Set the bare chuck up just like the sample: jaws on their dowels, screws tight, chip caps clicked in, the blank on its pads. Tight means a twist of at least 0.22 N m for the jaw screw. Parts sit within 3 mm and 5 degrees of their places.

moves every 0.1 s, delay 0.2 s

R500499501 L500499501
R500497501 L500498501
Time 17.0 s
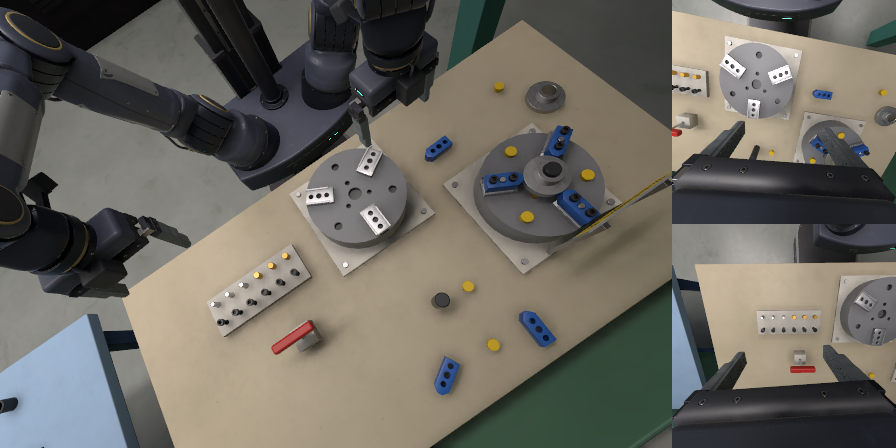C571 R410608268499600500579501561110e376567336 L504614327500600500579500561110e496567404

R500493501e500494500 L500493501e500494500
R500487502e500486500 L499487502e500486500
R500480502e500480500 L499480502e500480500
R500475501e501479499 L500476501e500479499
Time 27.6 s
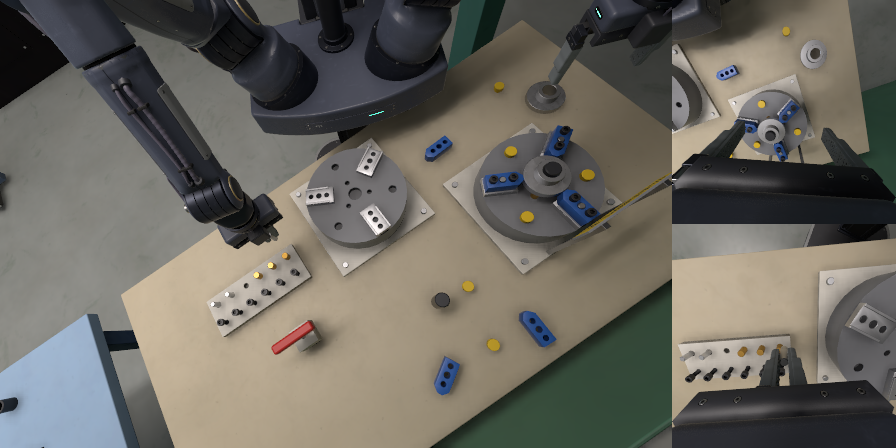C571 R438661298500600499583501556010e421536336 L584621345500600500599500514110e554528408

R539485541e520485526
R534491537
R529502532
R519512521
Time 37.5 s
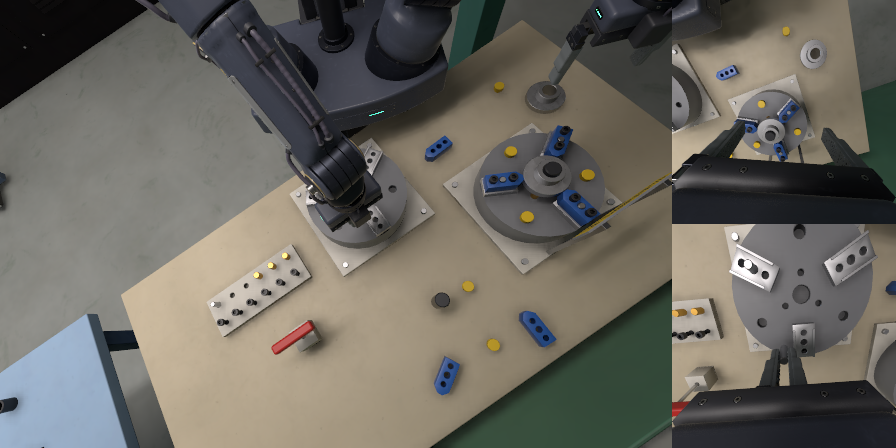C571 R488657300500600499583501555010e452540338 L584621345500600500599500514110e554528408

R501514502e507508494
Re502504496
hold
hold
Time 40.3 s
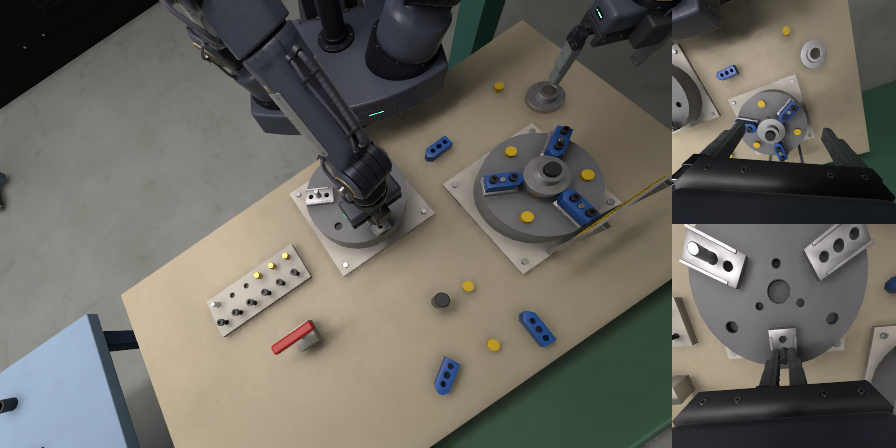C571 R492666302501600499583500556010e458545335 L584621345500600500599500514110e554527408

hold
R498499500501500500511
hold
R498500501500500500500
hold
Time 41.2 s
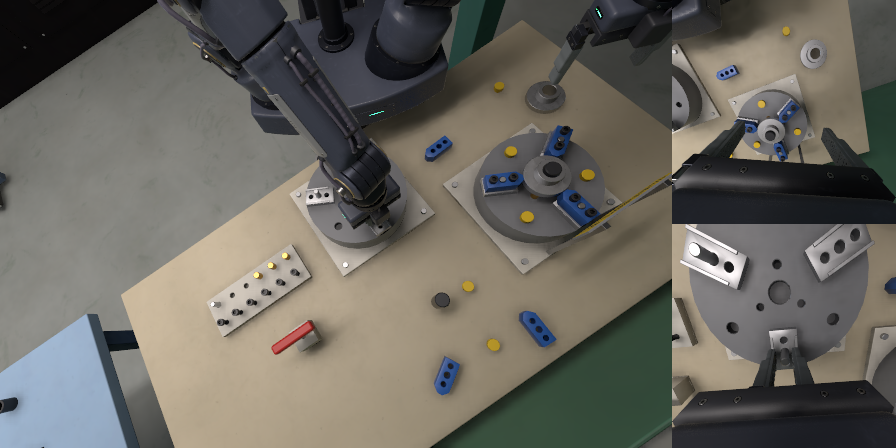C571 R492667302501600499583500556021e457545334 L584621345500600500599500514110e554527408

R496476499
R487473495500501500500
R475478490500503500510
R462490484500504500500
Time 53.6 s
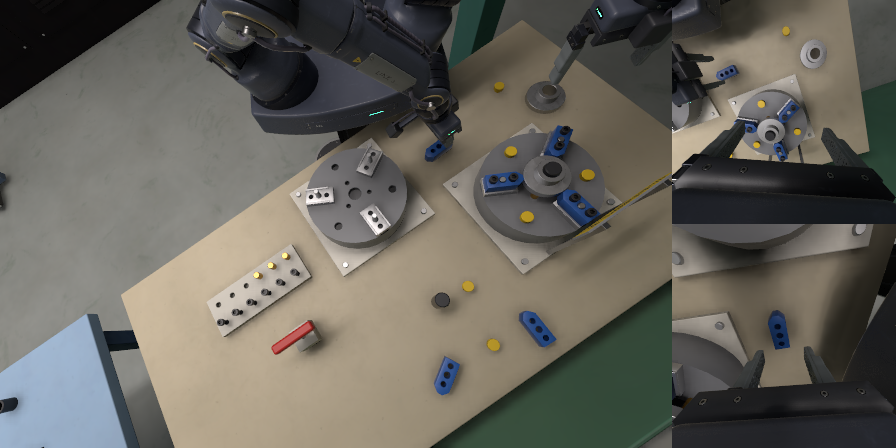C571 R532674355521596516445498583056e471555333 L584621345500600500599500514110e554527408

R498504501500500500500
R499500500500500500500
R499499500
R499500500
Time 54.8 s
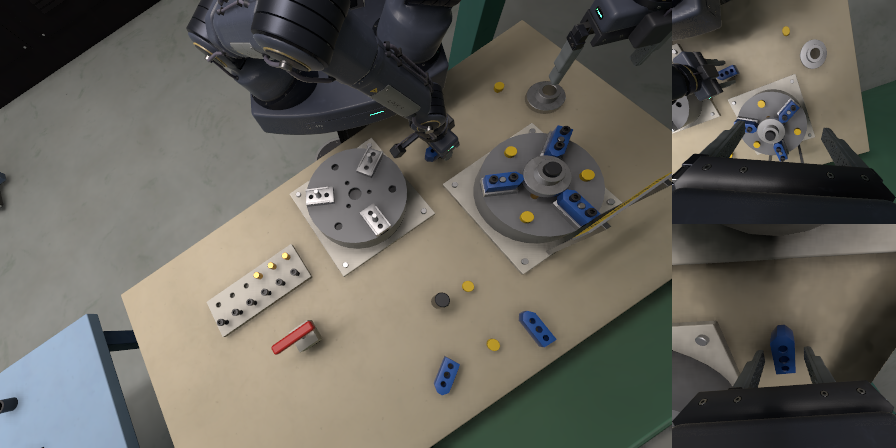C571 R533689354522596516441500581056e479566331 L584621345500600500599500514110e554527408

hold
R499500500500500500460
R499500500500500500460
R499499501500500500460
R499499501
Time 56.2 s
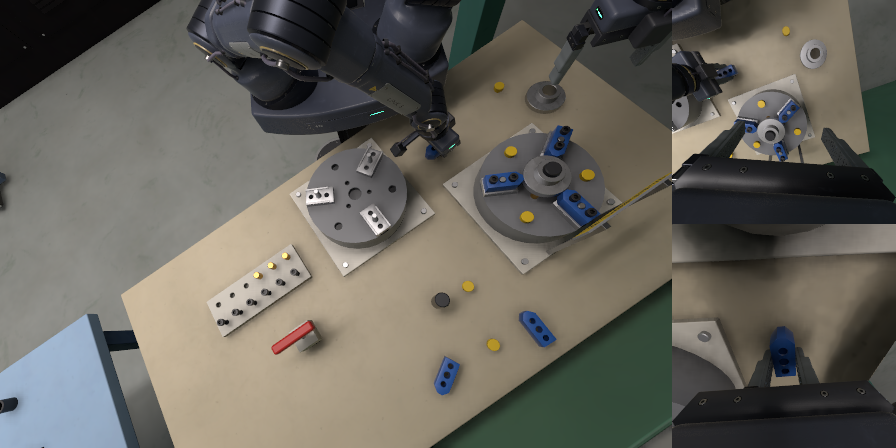C571 R532682354522596517440500580030e475562330 L584621345500600500599500514110e554527408

R460461487500486500500
R455465486500486500500
R453465486500486500500
R452466486500486500500
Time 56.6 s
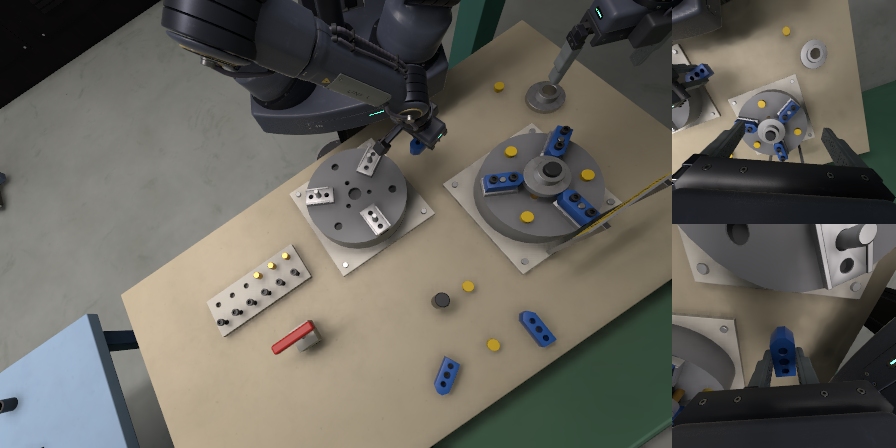C571 R517666348519596520426501567030e454553324 L584621345500600500599500514110e554527408

R453469485501487500500
R454477485501487500500
R458490487501488500500
R469504491500490500500
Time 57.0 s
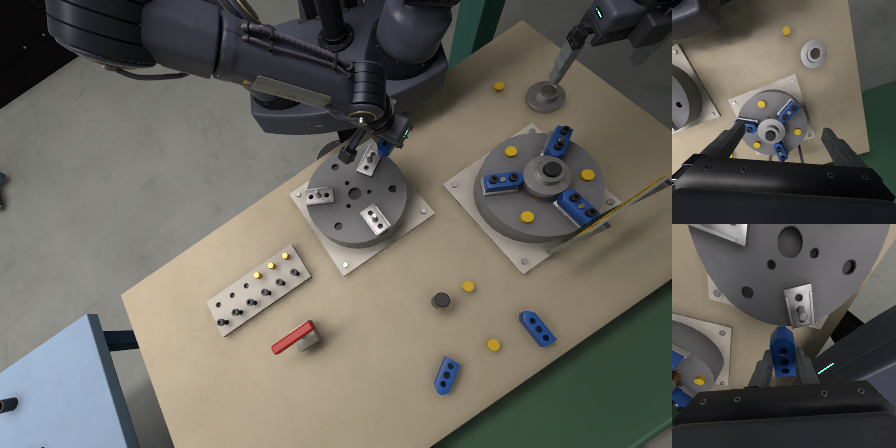C571 R498654342515596523415500552030e429548322 L584621345500600500599500514110e554527408

R485513496500494500500
R496514500
R499508501
hold
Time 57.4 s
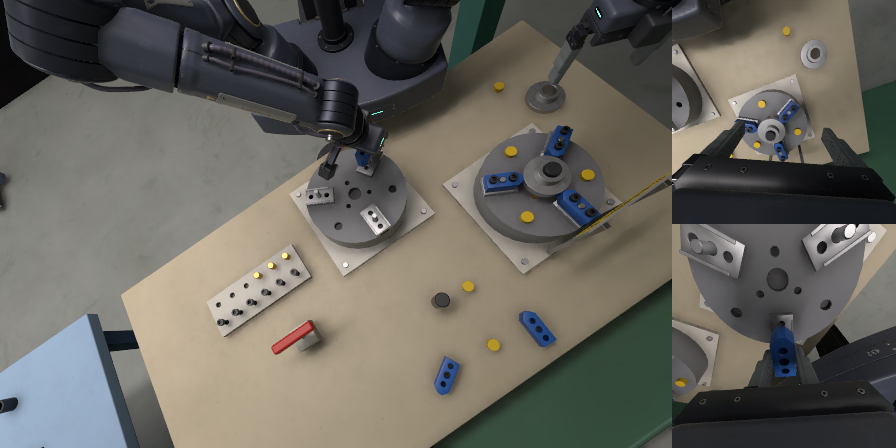C571 R490658339512596525410500544030e424550320 L584621345500600500599500514110e554527408

hold
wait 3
R500500501
hold
R500499501
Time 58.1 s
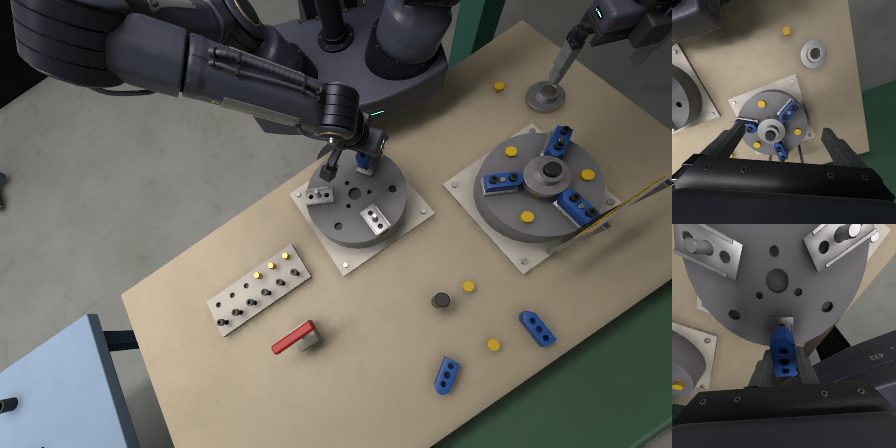C571 R490658340512596525410500544030e424550320 L584621345500600500599500514110e554527408

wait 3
R499500501
R499501501
R499503501
R499504501
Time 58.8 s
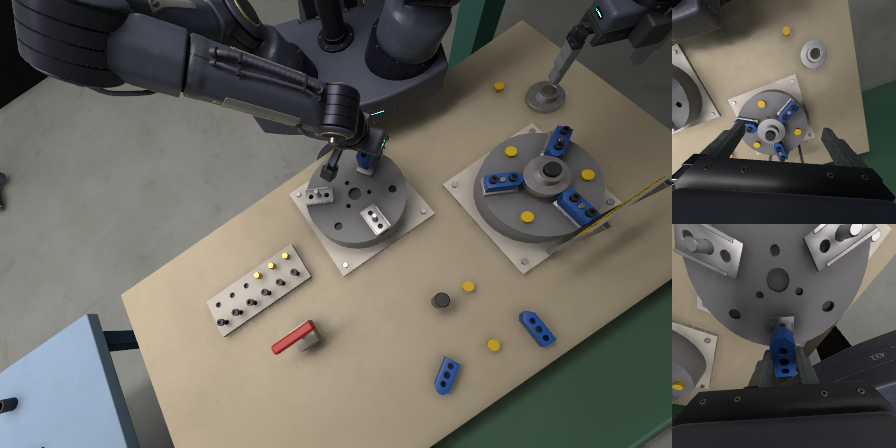C571 R490659340512596525410500544030e424550320 L584621345500600500599500514110e554527408

R499504500
R499504500
R499504501
R500505501
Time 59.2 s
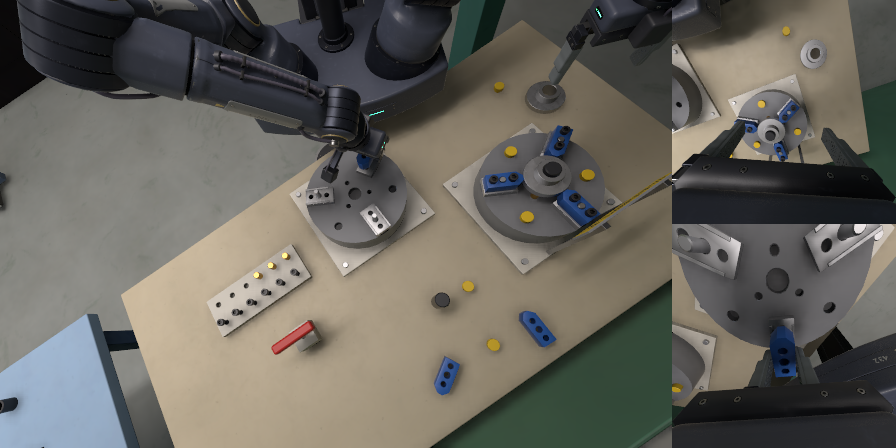C571 R490660340512596525410500544030e425551319 L584621345500600500599500514110e554527408

R500505501
R499504501
R499504501
R499504501
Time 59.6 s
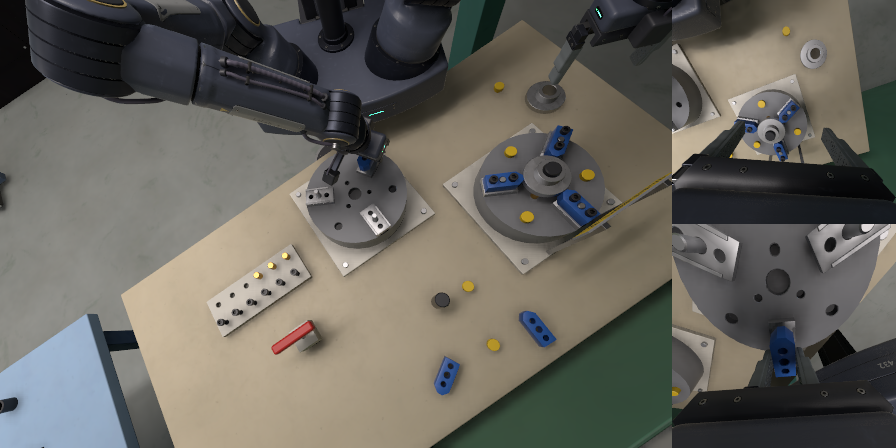C571 R490663340512596525410500544030e427552318 L584621345500600500599500514110e554527408

R499504500
R499504501
R499505501
R499505501
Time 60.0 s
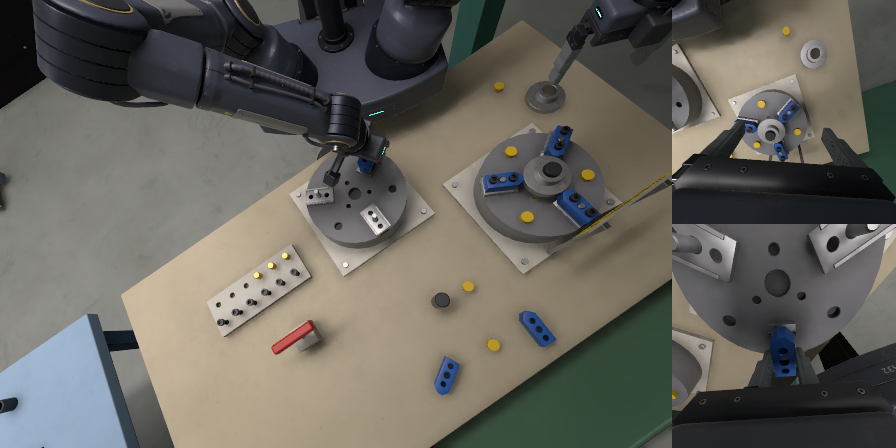C571 R490665339512596525410500544030e428553317 L584621345500600500599500514110e554527408

R499504500
R499504501
R499505501
hold
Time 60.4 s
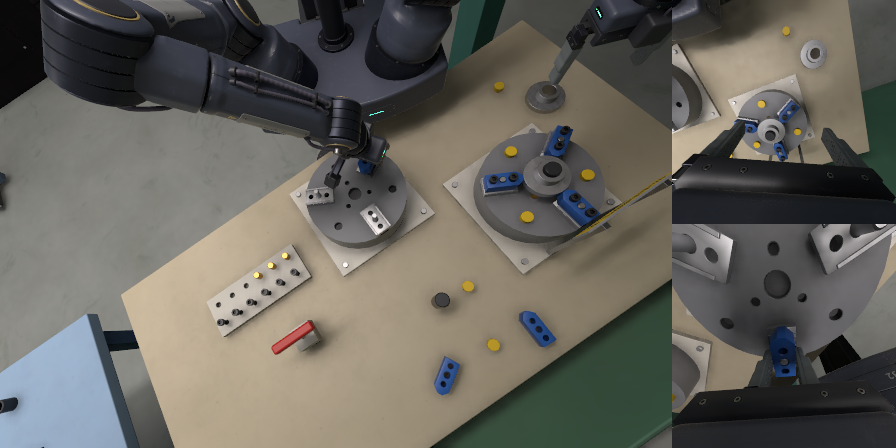C571 R490666340512596525410500544030e429555316 L584621345500600500599500514110e554527408

hold
R499499501
hold
hold
hold
R499500501500500500511
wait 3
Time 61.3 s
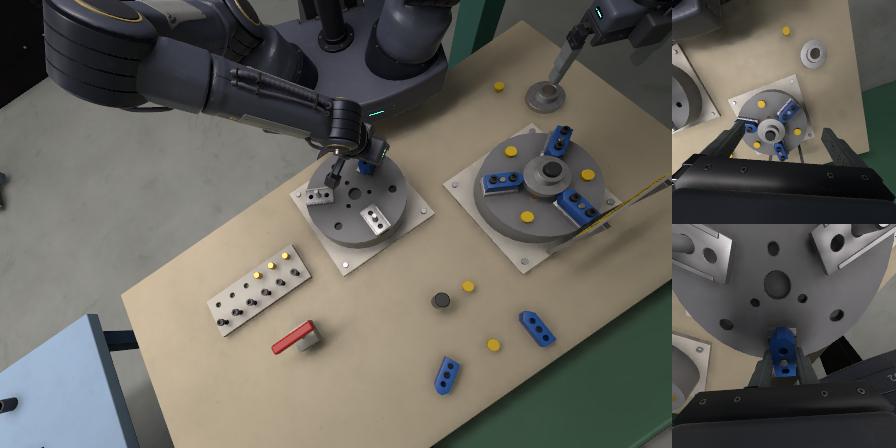C571 R490667340512596525410500544030e429554316 L584621345500600500599500514110e554527408

hold
hold
R500496500 L499499497500500500460
R499487501 L497500485500499500460
R498476500500502501500 L496502470500497500460
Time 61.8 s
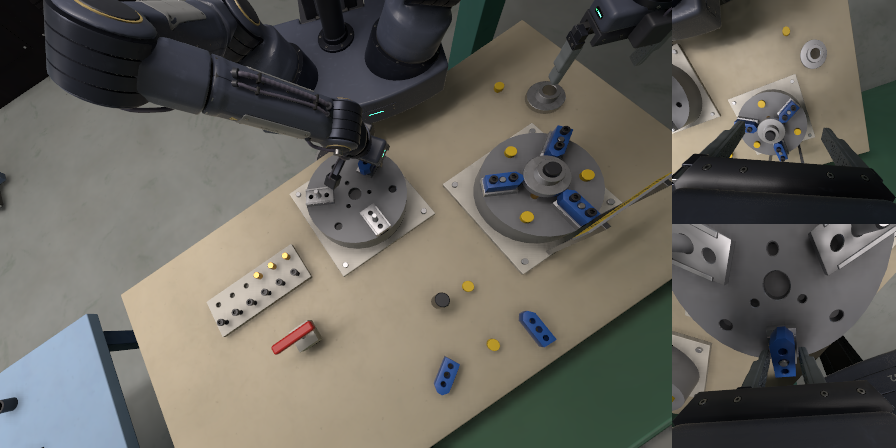C571 R490667340512596525410500544041e429554317 L584621345500600500599500514110e554527408

R494466497500508503500 L494503455500496500460
R487464491500516505500 L493504446500495500468
R473471481501524507500 L492504443499495500500
R461481474501529508500 L492504443499495500500
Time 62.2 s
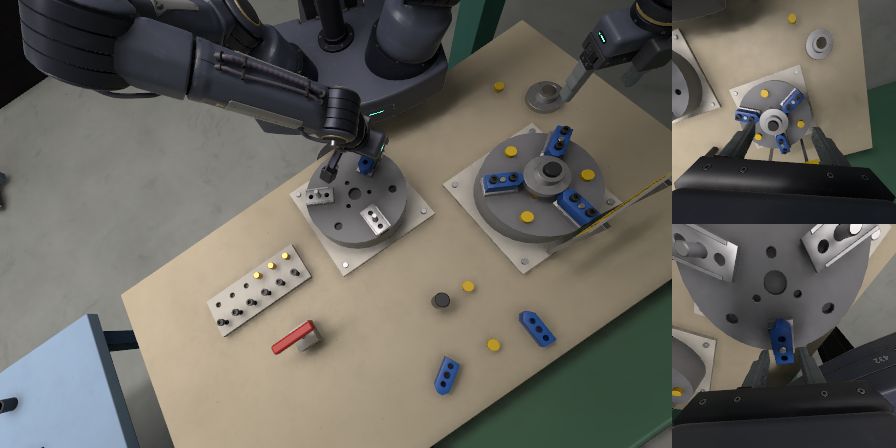C571 R489656339512596524414498551041e422547324 L582622330500600501598500518066e555527391

R455486472501531508500 L492503443499495499500
R453486472500532509500 L493504442500494499500
R452485473500533509500 L493504441499494500500
R451485476500533508500 L494504441499495500500
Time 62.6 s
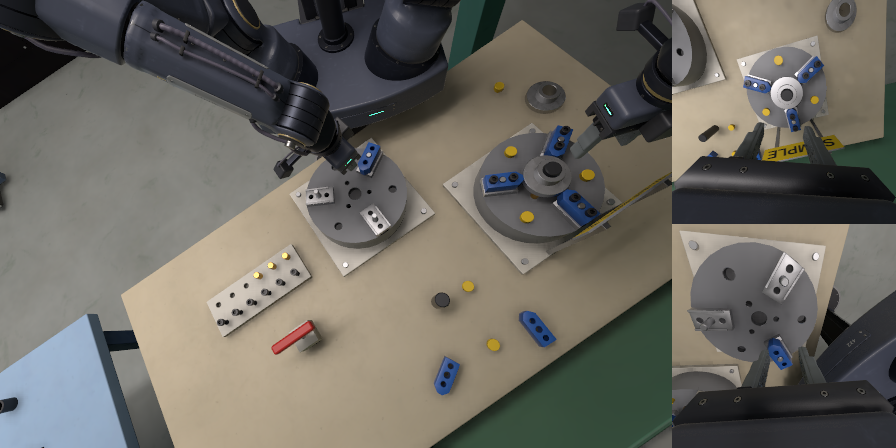C571 R473648328510597520443489581041e409539335 L579624306500600500597500526055e555532369

R451485479500532507500 L494504443499495500500
R450485481499531507500 L494507445499495500500
R450484483499531507500 L494517449499495500500
R448484486499532507500 L495528454499495500500
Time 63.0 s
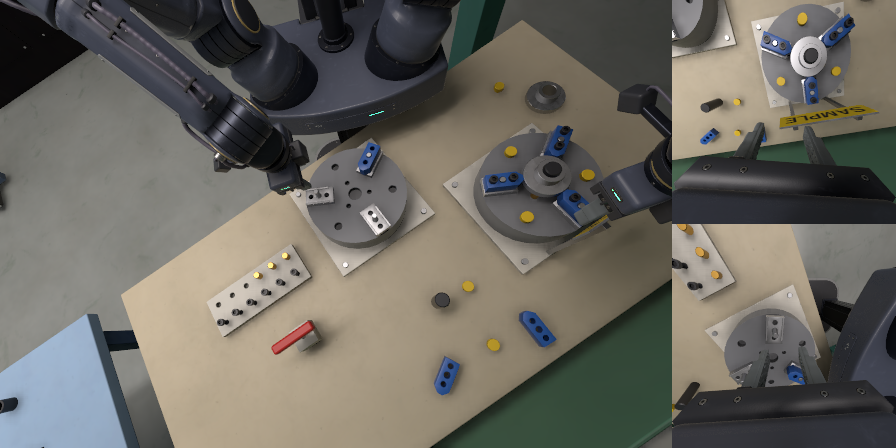C571 R453642318508598516488485598041e401533349 L576626281500600501594500533055e553543349

R447484488499533506500 L496539460499495500500
R447484491499533506500 L497545465499495499500
R448484495499532505500 L497547467499494499500
R446484498499533505500 L497549468499494500500
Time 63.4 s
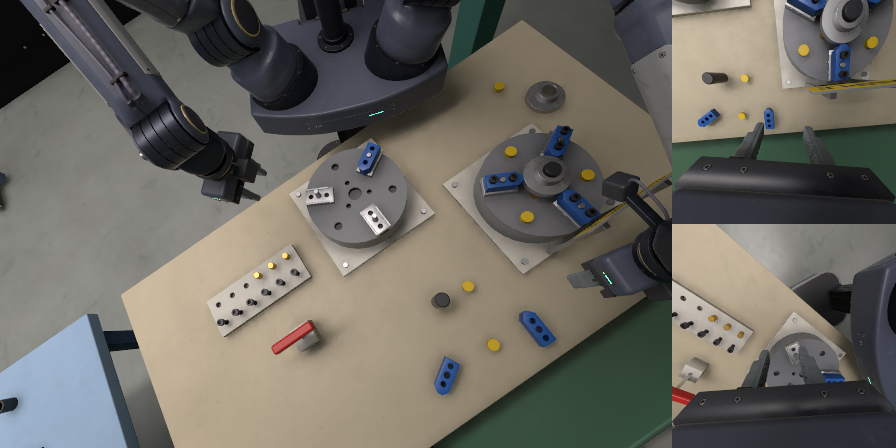C571 R431635312506599511535488593041e397530362 L574639262500600501592500540055e552560332

R446484500498532505500 L498551474499495500500
R447484503498532505500 L498552481499495500500
R446484506498533504500 L499551487500495500500
R449485508498531503500 L500544492500496500500
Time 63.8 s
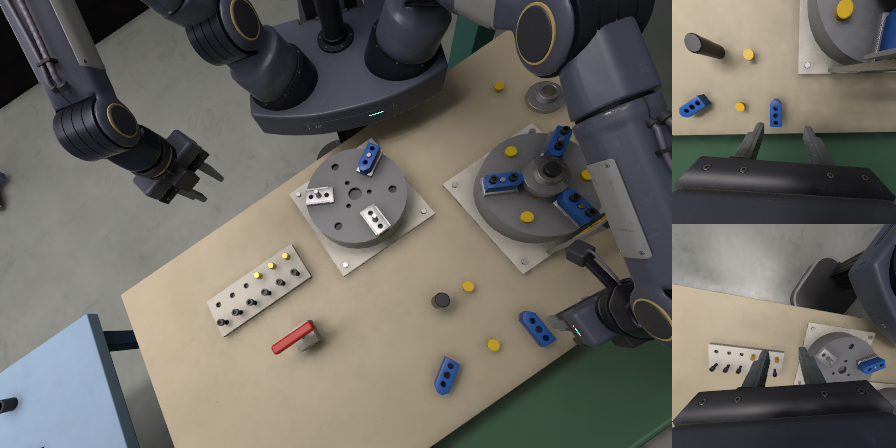C571 R409629311504600506574493567041e397528374 L573660250500600500588500547055e551582321

R452486510497529503500 L500535496499497500500
R460488510498525502500 L501521498
R471491509498518502500 L500509499
R482494506499511501500
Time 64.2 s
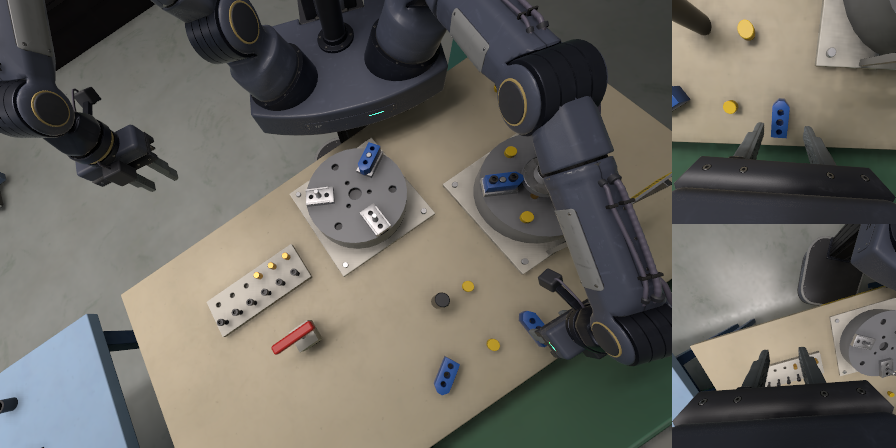C571 R388623314502600501596498528041e398527382 L573677246500600500585500552055e551595318

R491497503500505501500
hold
hold
hold
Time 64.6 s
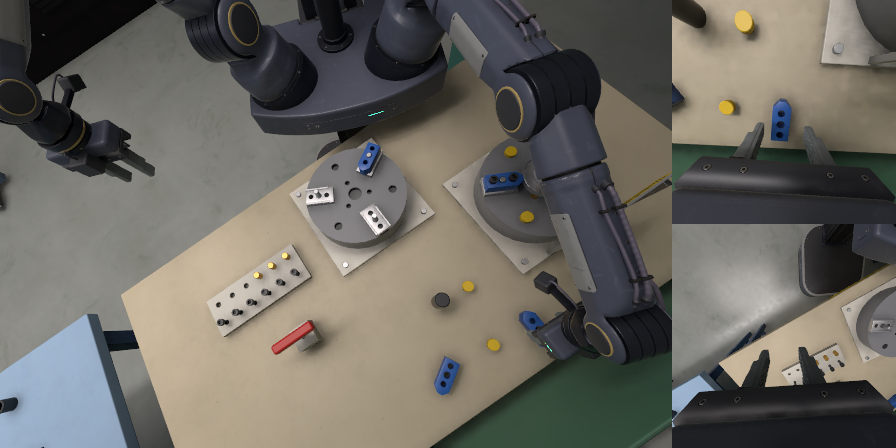C571 R381621316501600500599499514041e399526383 L572678246500600500585500552055e551596318

hold
hold
R501500502 L501499502
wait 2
L500499502
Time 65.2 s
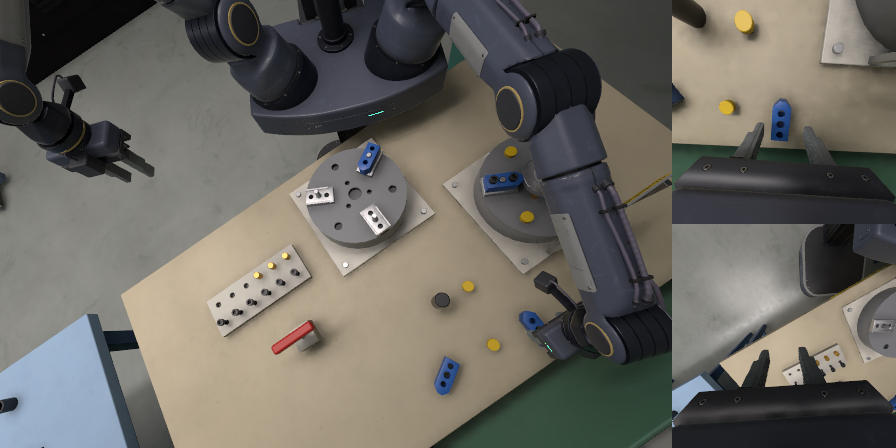C571 R381621316500600501599499514041e399526383 L573678246500600500585500552055e551596318

hold
hold
L499500500
L498502498500500499500
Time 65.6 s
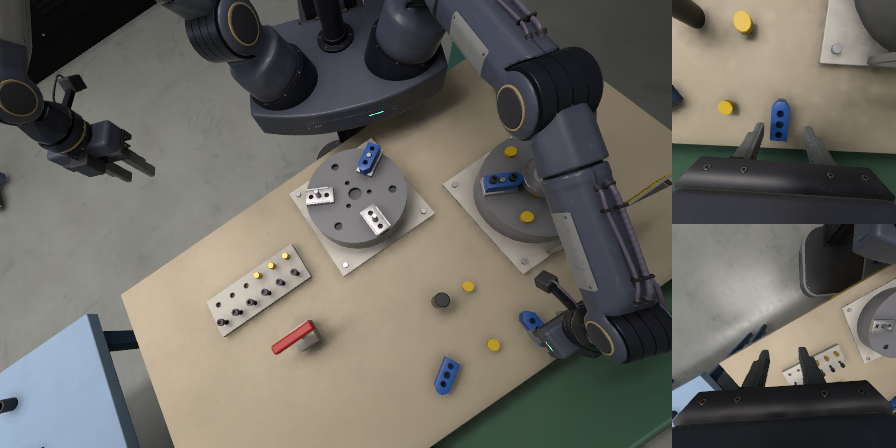C571 R381621316500600501599500514041e399526383 L573678246500600500585500552055e551595318

L497507497
L498513498
L499517499
R501499501 L500519500
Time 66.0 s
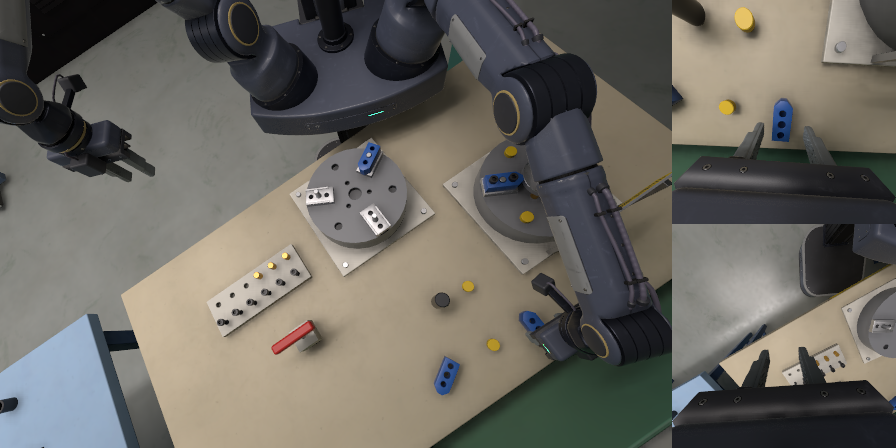C571 R381621316500600501599499514041e399526383 L572680245501600500585500552055e551600317

L500516501
L500512502
L500505501
hold
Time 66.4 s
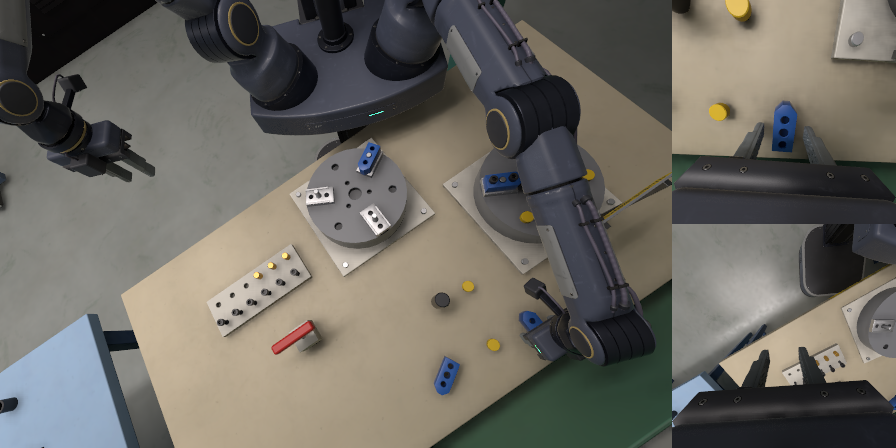C571 R382621316500600501599500514041e399526383 L572688244500600500585500552055e550607317

hold
L500499502500500500460
L500499502500500500460
L500499502500500500460
hold
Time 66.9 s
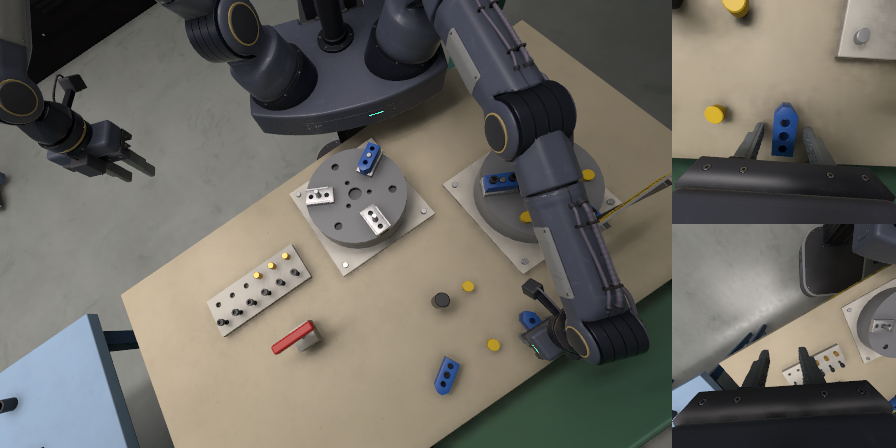C571 R382621316500600501599500514041e399526383 L572689244501600500585500552055e550608317

L500499501500500500460
L500499501500500500490
L500499502500500500490
L500490502500501500490
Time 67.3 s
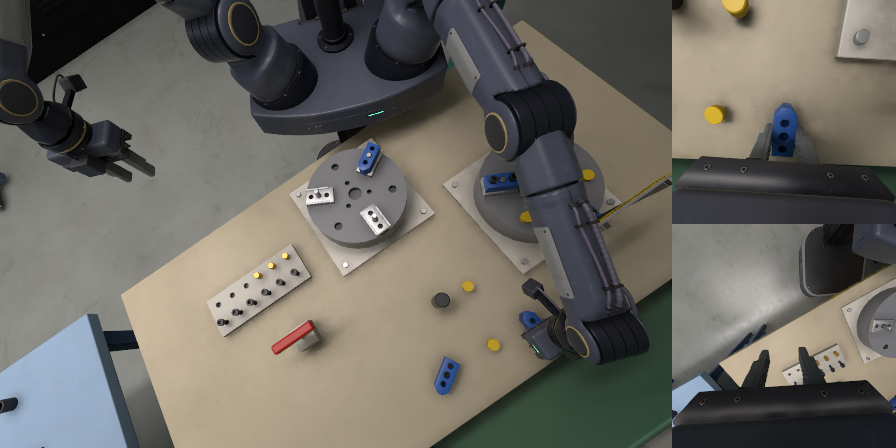C571 R382621316500600501599500514041e399526383 L572689244501600500585499552030e550609317

L500478502500502500500
L499462501500507500500
L497451503500514500500
L495445504500518500500
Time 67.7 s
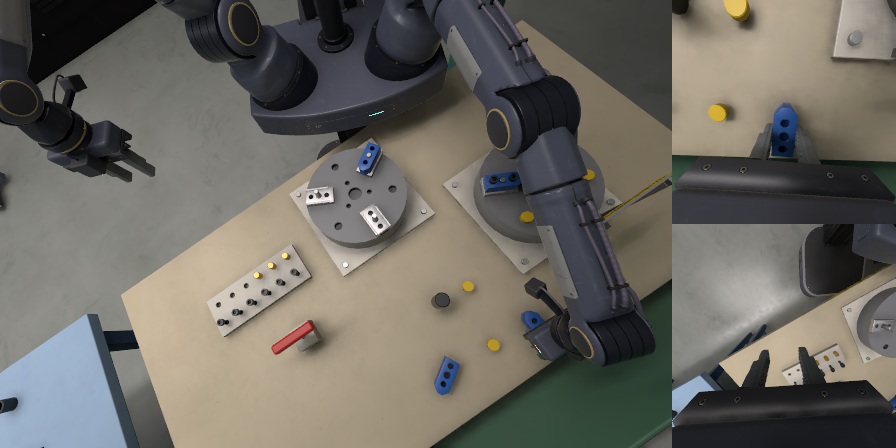C571 R382621316500600501599500514041e399526383 L572683244501600500587499550030e551601317

L493444506500520500500
L483456513500520500500
L469471521501520501500
L459484528501520500500
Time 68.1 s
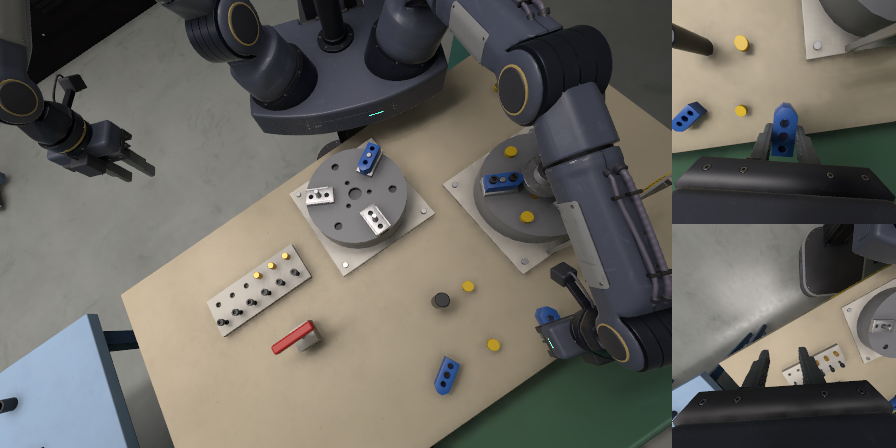C571 R382621316500600501599500514041e399526383 L570662246501600500597499526030e549580321

L456492530500520500500
L453495532500521500500
L454496531501520501500
L454496531501520500500
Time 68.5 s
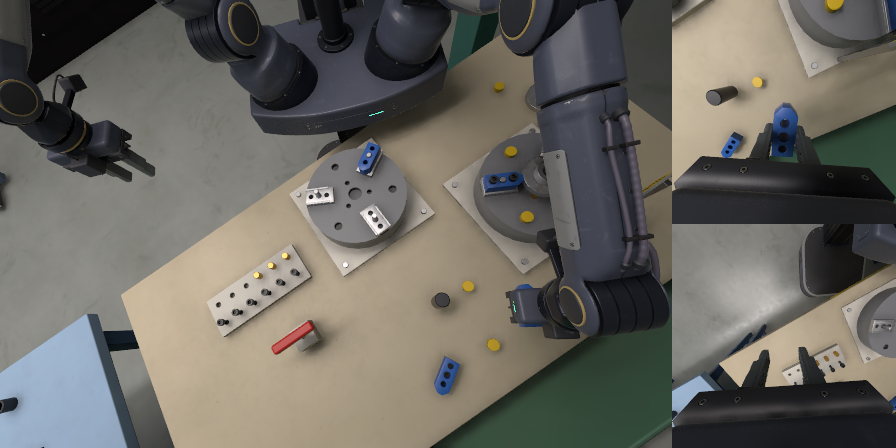C571 R382621316500600501599499514041e399526383 L553656257501600499600499497030e543561328

L455496531500520500500
L453496532500520500500
L455496531501520501500e483482513
L455496531501520501500e483484512
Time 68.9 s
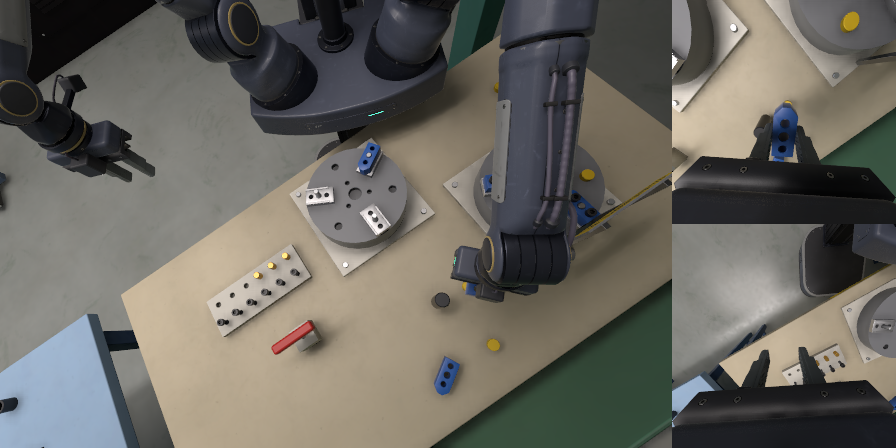C571 R382621316500600501599499514041e399526383 L533655270501600500595499467030e537550335

L455496530500520500500e485486512
L455496530500519500500
L454496531500520500500
L455496531500520500500
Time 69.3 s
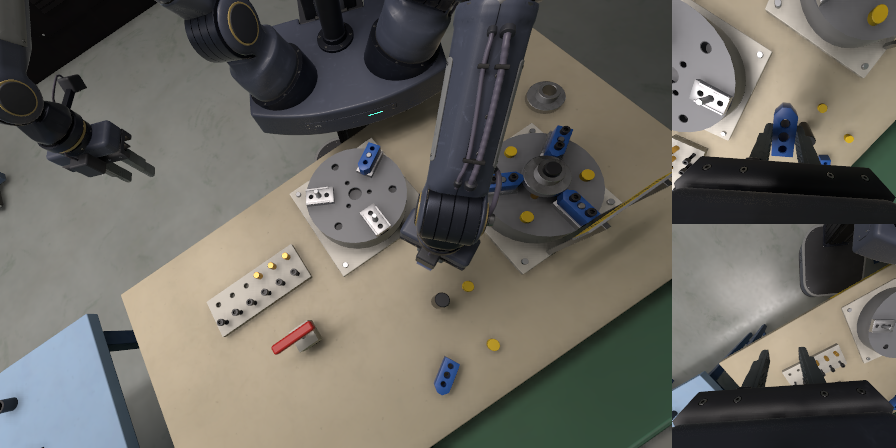C571 R382621316500600501599499514041e399526383 L514654282500600500581500442030e531544341

L455496531500520500500
L454496532501520501500
L454496531501520501500
L455496531500520500500
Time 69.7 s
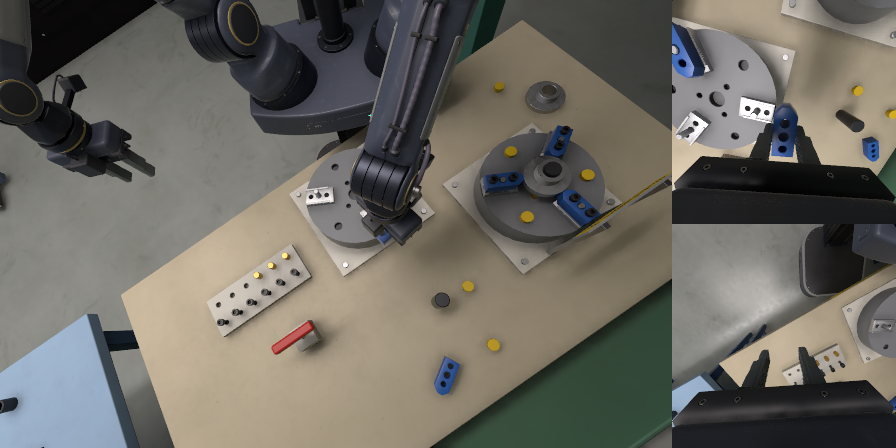C571 R381621316500600501599499514041e399526383 L498652293501600500564499423030e526541344

L454496531500521500500
L455497531500520501500
L456497530500520501500
L460503528500519500500
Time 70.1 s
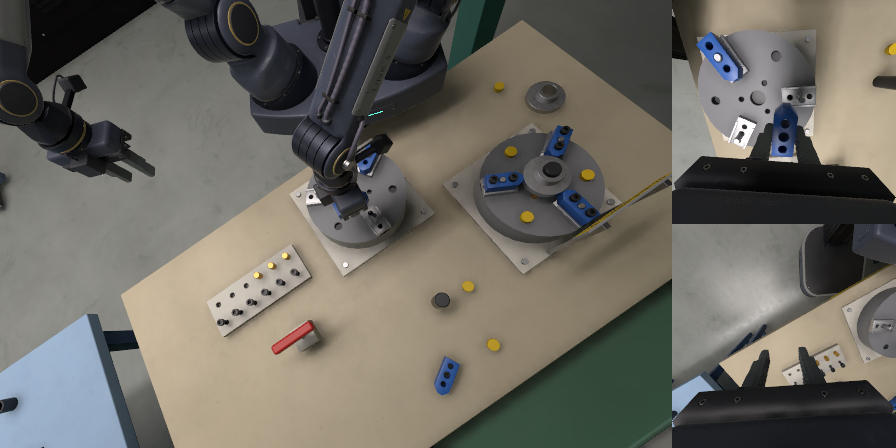C571 R381621316500600501599499514041e399526383 L476651308501600500535500406030e516539348

L466511524500518500500
L480517515500512501500
L493518506500506501500
L499513502
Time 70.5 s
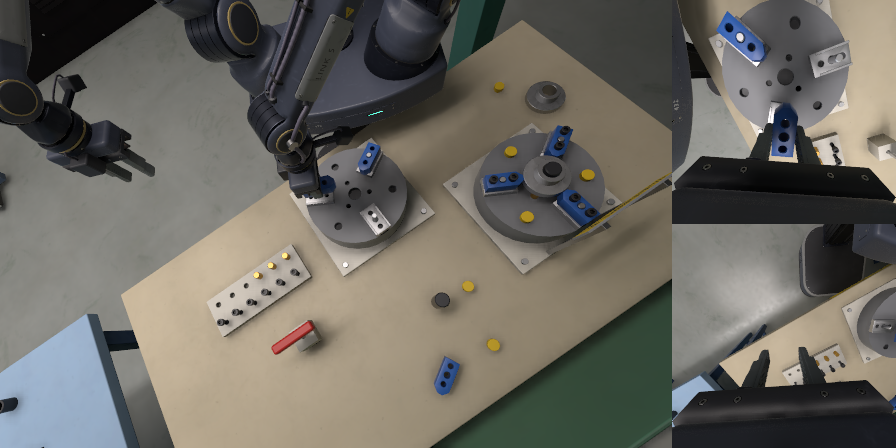C571 R381621316500600501599499514041e399526383 L460654318500600500509500400030e507541347

L501505501
hold
hold
hold
